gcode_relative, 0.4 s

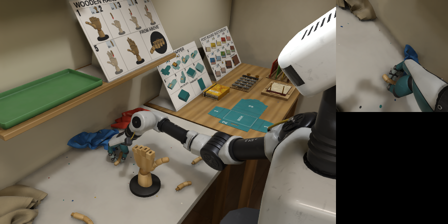R 655 -329 15, 2 -1 -100, 98 19 1, 10, tips 15 35 123, 23 60 125, 7 60 125, -9 40 59, -21 40 53. Base. Camera 79 392 761, 38 -78 -50, -90 -44 0

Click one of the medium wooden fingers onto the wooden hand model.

G91 G1 X2.6 Y-1.5 Z4.7 A0.0 B0.0 C0.0 S0.0
M100 (thumb) -0.3 -6.3 3.3
M100 (index) 0.2 3.3 1.3
M100 (middle) 0.6 2.9 1.1
M100 (ring) -1.0 0.9 -1.5
M100 (little) -0.6 1.7 -2.0
